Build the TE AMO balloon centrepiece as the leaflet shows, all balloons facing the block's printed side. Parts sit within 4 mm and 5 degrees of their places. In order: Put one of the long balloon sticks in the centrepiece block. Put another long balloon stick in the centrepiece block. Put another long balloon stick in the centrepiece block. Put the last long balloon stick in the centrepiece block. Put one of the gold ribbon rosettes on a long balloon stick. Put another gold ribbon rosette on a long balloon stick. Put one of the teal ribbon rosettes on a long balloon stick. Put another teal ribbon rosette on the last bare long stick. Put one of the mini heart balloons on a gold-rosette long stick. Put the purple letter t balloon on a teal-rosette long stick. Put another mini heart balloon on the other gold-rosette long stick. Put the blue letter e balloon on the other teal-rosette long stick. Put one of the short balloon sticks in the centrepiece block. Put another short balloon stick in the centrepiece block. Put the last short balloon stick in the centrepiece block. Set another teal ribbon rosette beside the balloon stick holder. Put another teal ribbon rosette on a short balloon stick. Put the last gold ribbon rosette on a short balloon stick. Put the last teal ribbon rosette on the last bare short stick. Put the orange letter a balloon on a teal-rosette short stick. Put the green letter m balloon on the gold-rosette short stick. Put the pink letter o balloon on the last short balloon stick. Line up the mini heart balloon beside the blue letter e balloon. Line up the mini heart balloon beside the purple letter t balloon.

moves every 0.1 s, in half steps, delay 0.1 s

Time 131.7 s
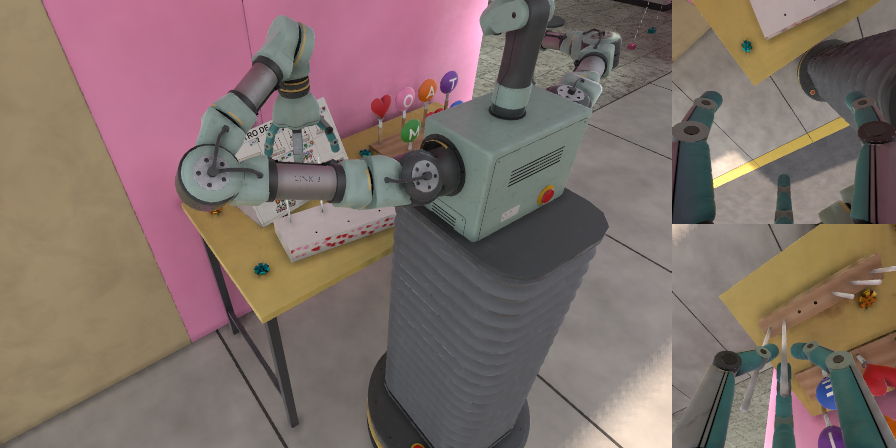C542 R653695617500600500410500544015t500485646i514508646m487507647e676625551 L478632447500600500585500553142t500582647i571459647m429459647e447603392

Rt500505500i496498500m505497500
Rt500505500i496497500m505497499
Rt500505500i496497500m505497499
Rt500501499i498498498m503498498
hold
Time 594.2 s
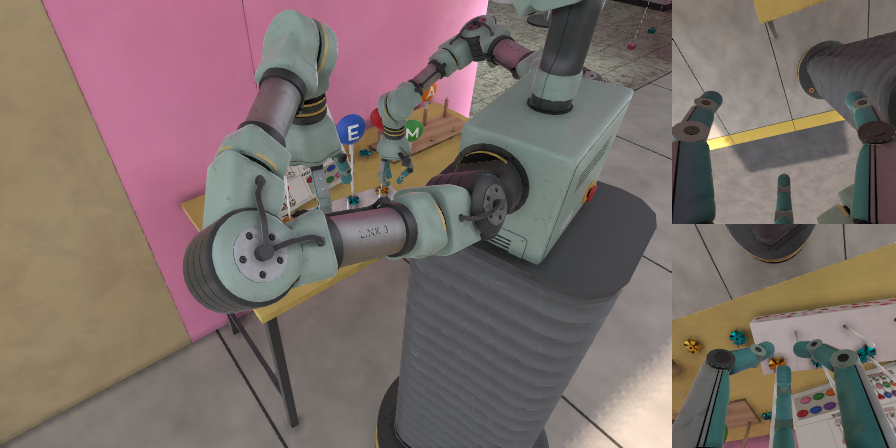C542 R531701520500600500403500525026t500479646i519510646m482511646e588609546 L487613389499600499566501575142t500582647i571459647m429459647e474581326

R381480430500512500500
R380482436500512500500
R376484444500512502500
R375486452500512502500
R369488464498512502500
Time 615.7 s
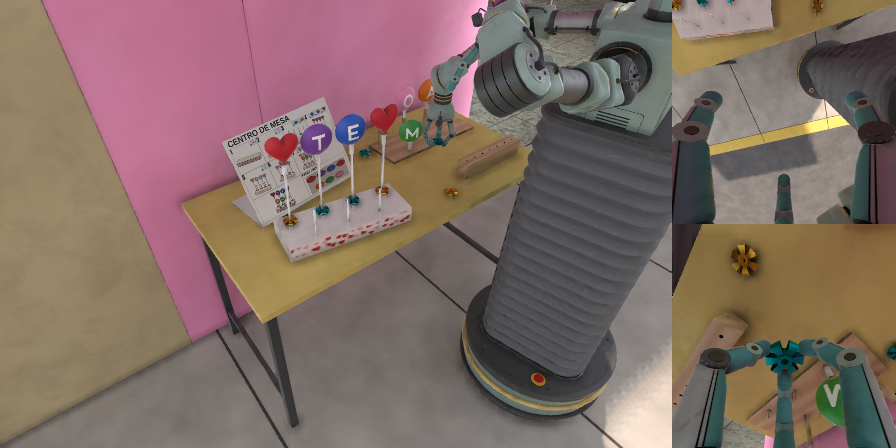C542 R584714595500600500430500571037t500475646i523514646m477514646e644623613 L582613483499600499567501574142t500582647i571459647m429459647e569581420

R491498489 B500494500
R491498489 B500494500
R493498490 B500495500
R493496490 B500495500
R495496490 B499496500
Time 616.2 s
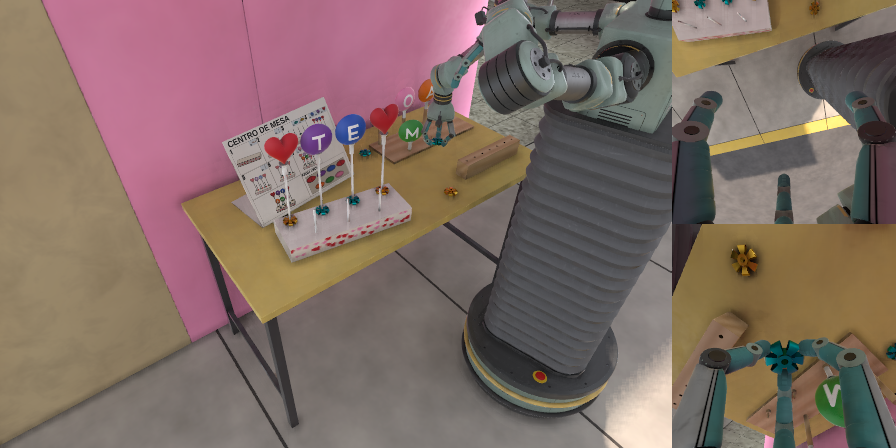C542 R584714595500600500430500571037t500475646i523514646m477514646e645623613 L584613486499600499567501574142t500582647i571459647m429459647e571581423

R495496490 B499496500
R497498492 B500497500
R498498494 B500497500
R498498496
B500498500
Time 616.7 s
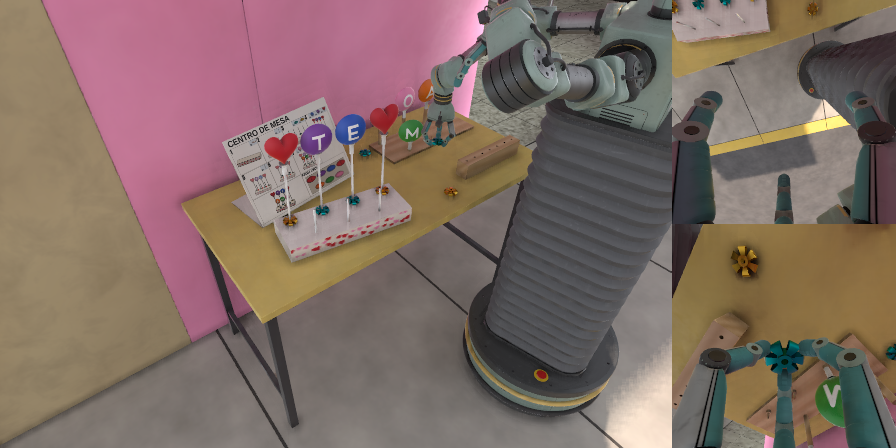C542 R584714595500600500430500571037t500475646i523514646m477514646e645624612 L586613486499600500567501574142t500582647i571459647m429459647e572581424

hold
R502496498
hold
hold
hold
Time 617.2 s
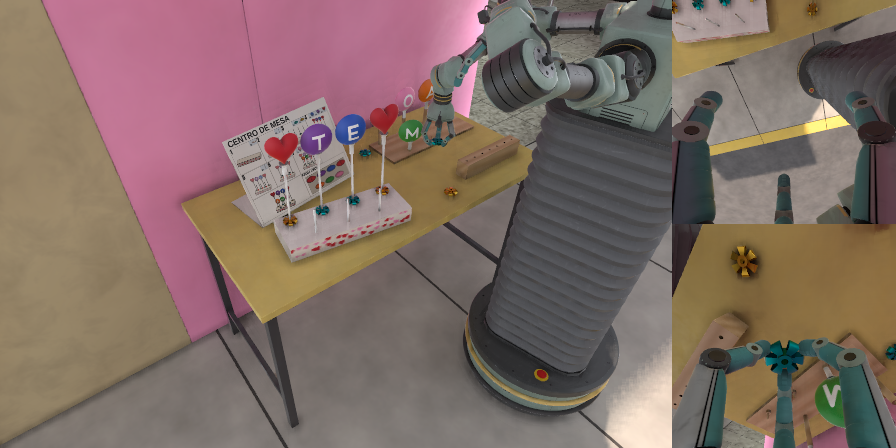C542 R583714595500600500430500571037t500475646i523514646m477514646e645624612 L586613487499600500567501574142t500582647i571459647m429459647e573581424

hold
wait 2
R504498498
R503498490498502500500
R503498478494504498500e495516490
R504498466490506497500e501524492
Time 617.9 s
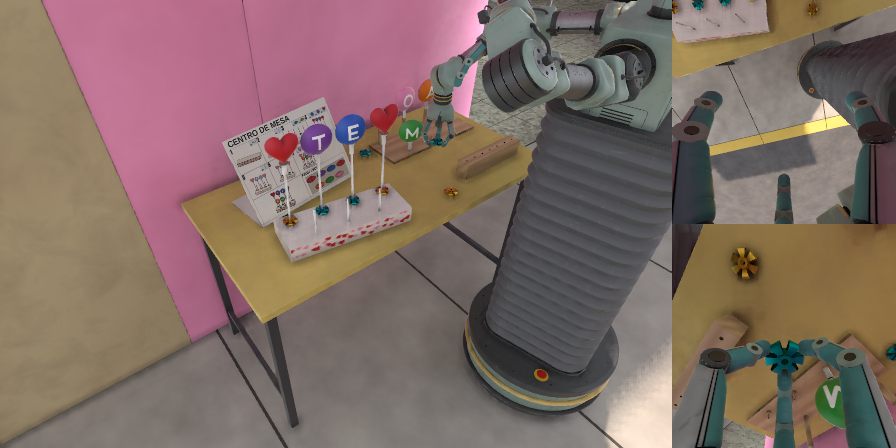C542 R583714594500600499430501572037t500475646i523514646m477514646e645624612 L586613487499600500567501574142t500582647i571459647m429459647e573581424

R505496456486508497500e501532492
R505494448480510497500e504534494
R504490444476514496500e505542492
R504486444472516496500e508550493
R504484446468518494500e514552495
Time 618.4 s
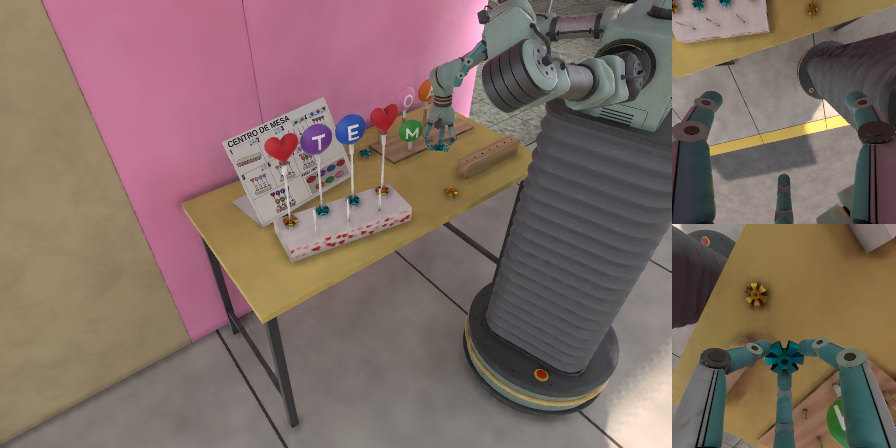C542 R583714584502599487436512576037t500475646i523514646m477514646e645629611 L586613487499600500567501574142t500582647i571459647m429459647e573581424

R505480454462520494500e522554501
R506476462458522495500e526558502
R508472473454522497500e535562508
R511470485452524499500e543568509
R514470499448526501500e549570513
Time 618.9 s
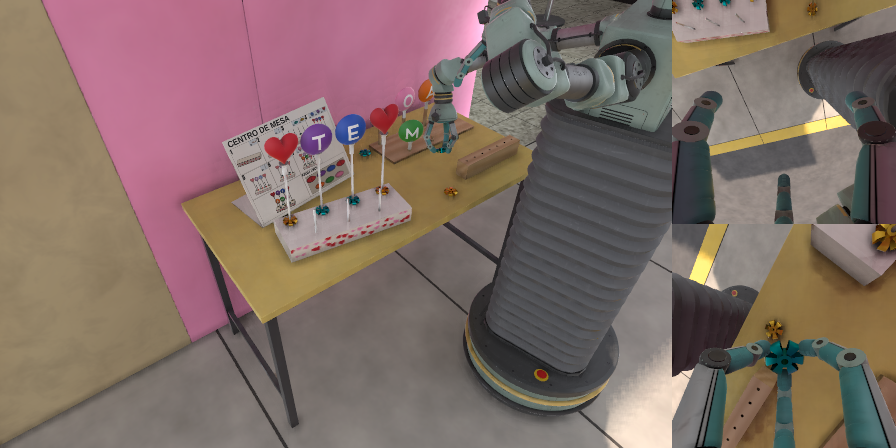C542 R584709574501591459447535578037t500475646i523514646m477514646e650640612 L586613487499600500567501574142t500582647i571459647m429459647e573581424

R517472511446526502500e555572508
R520476525446528504500e559574506
R524480536446528506500e562574504
R529484546446528508500e566572500
R536488554449528509500e568570498
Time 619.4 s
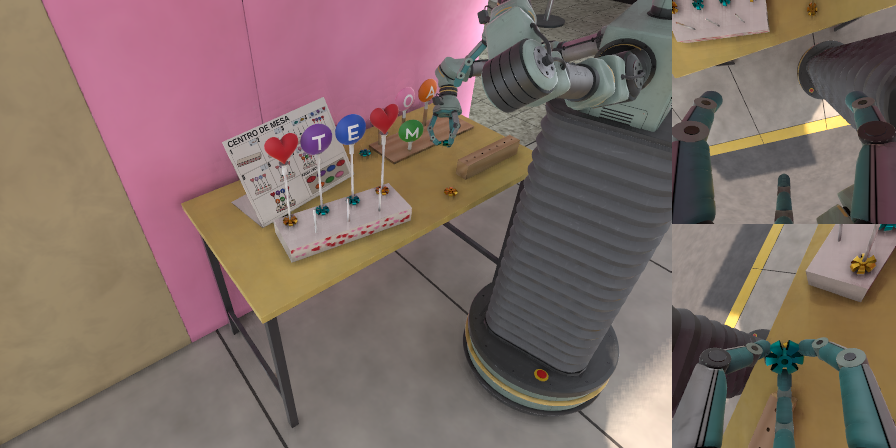C542 R587704577489570430460562568037t500475646i523514646m477514646e662655615 L586613487499600500567501574142t500582647i571459647m429459647e573581424

R540492562451530511500e570568495
R546496567455530513500e570564491
R551500571459530515500e567558490
R555504573463528514500e563552486
R559508570467528514500e559548486
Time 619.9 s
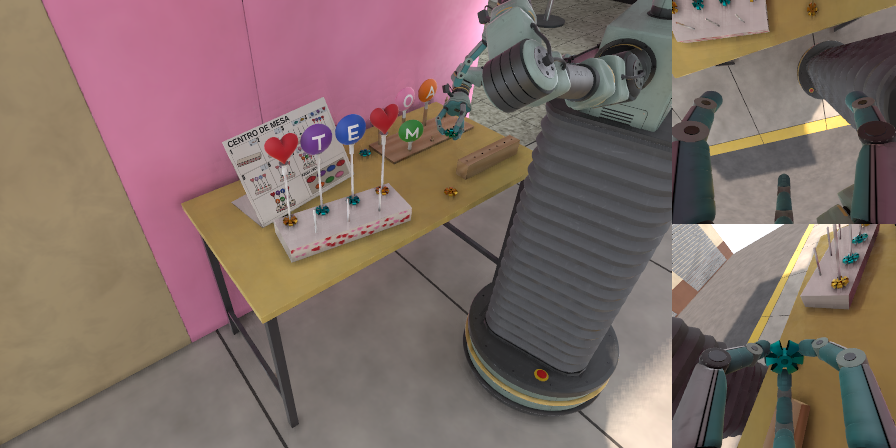C542 R595702591465540415467579551037t500475646i523514646m477514646e680671614 L586613487499600500567501574142t500582647i571459647m429459647e573581424

R561512568471526514500e555540486
R560512564475524512500e551534487
R558510560479522511500e543528489
R556510552483520511500e537524490
R549510547485518509500e534518492
